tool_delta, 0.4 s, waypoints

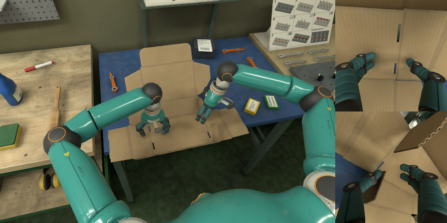R 170 696 540, -19 98 -6, -50 -15 -86, 40, tips 0 -30 145, 12 27 147, -12 28 147. L -40 740 485, 0 100 1, -97 0 -24, 69, tips 0 43 145, 12 -42 146, -12 -46 146. Base. Camera 1608, 2 78 63, 100 -3 0

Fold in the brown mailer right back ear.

R456518521514502534499t500501500i500500500m500500500 L502503512498501500502t500501501i500498501m500501501 B500500500
